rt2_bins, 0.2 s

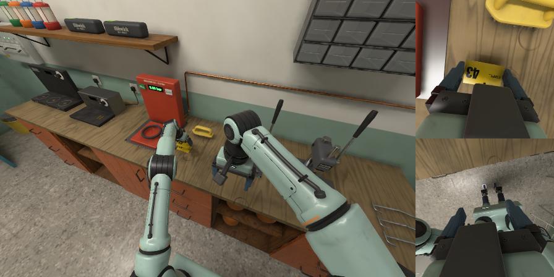R 292 56 313, 0 0 -100, 0 -100 0, 94. L 600 428 56, 42 -1 -91, -1 -100 0, 89. Camera 31 31 746, 66 27 -70, 38 -93 0

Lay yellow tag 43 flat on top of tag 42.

0 128 128 128 128 128 128 0 127 129 122 128 128 128 52
